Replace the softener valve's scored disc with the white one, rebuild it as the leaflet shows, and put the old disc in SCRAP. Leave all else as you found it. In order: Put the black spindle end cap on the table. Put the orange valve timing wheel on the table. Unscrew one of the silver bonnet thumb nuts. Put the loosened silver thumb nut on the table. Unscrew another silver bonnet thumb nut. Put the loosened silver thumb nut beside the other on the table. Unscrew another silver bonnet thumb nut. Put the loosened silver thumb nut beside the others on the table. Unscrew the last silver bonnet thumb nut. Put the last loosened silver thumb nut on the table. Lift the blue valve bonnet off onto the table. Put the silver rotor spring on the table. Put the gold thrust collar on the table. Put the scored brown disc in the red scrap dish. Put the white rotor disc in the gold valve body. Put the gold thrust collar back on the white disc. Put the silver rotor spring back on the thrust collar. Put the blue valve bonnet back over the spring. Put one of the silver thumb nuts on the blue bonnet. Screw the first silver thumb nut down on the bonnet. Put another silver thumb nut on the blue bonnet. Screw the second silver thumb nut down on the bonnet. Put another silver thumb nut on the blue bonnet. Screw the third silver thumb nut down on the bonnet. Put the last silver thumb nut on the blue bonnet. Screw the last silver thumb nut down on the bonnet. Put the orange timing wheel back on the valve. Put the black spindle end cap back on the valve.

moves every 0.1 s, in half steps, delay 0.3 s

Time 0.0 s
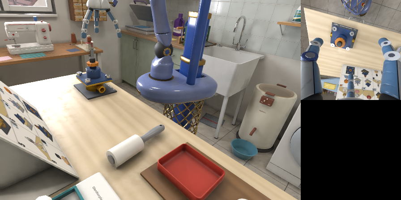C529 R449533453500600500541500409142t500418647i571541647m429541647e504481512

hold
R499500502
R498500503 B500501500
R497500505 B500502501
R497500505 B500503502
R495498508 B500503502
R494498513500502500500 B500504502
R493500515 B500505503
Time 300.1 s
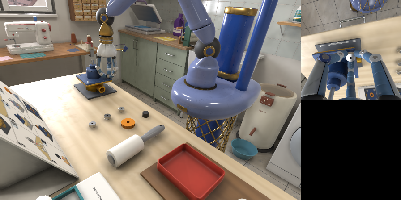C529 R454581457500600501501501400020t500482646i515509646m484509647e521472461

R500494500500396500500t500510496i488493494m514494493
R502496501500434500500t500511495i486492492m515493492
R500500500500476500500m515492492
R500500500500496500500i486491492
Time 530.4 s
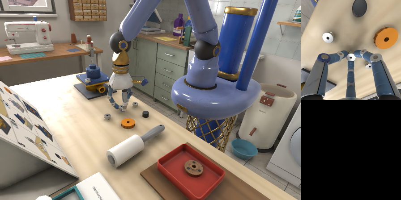C529 R476594410500600500442500419019t500482646i516509646m486508646e527472432

R490440515500498500500
R482440532500486500500
R474442545500476500500
R469450553501470498500
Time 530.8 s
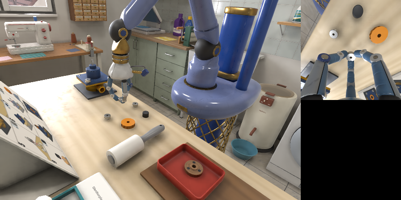C529 R475583412500600500442500418019t500482646i516509646m486508646e533468436

R465458559501468498500
R464462560500470500500
R463462562500470500500
R465462563500468500500
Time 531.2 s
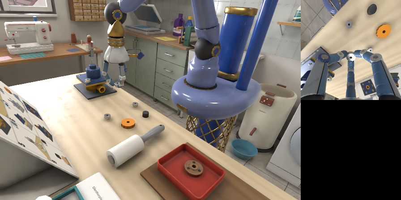C529 R468571424500600500463500407019t500482646i516509646m486508646e535466443

R465462563502468501500
R464464565502470501500
R461468565501470498500
R460474567500468500500
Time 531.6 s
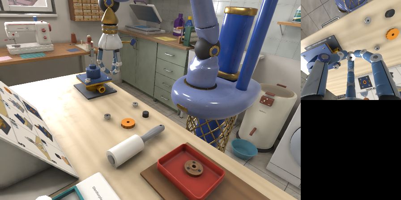C529 R461564436500600500483500401019t500482646i516509646m486508646e534465448

R460480567502468501500m512492493
R459488569502470501500
R458492570500470500500
R460496571500472500500
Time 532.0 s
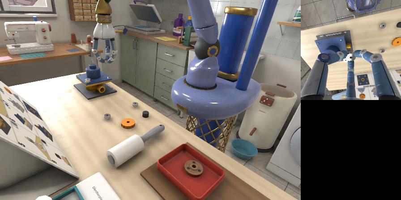C529 R453558450500600500506500400019t500482646i516509646m486508646e529467452

R461498570502478501500
R462502568502488501500
R461510565
R471528550
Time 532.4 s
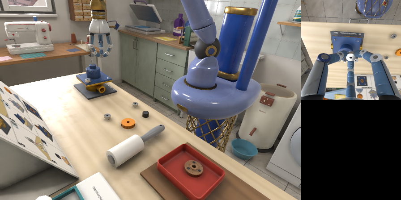C529 R444557465501600500526500403019t500482646i516509646m485508646e522471458

R481546530
R491552514
R498548503
R501538498
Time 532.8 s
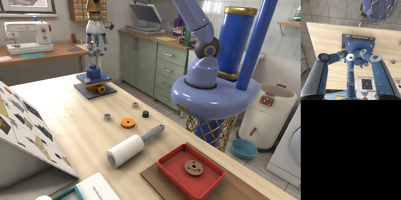C529 R438564477501600500528500404019t500482646i516509646m485508646e514477462

R501530498
R501520498
R500512500
hold
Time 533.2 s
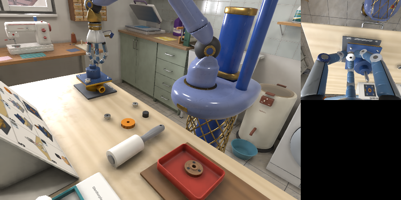C529 R438572477500600500528500404019t500482646i516509646m485508646e512479462

hold
hold
hold
hold
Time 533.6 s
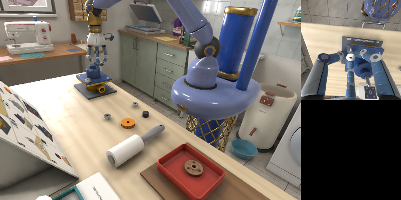C529 R438573477500600501528501404019t500482646i516509646m485508646e511479462

R500500500i486491492m512494493
R500502500
R500506500
R500510500
R500510500
R502510501
R502512501
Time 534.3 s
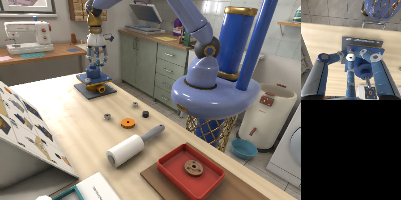C529 R438575477500600501528500404019t500482646i516508646m486508645e511480463

R500512500
R498508499
R500506500
R500504500
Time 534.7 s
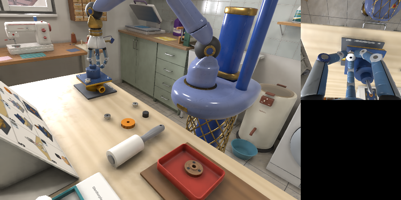C529 R438577477500600501528500404019t500482646i516508646m486508645e510480463

R500504500t501511495i486490492m511493494
hold
R500502500
R500502500
